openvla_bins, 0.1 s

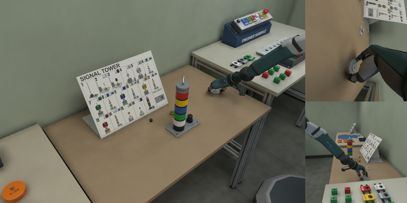R 365 -64 1429, 2 31 95, -100 -4 4, 32, tips 15 14 124, 15 79 126, 6 44 70. Base. Camera 827, 1 -80 -61

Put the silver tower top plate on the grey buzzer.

128 128 128 128 128 128 46 128 128 128 128 128 128 128 128 127 128 128 128
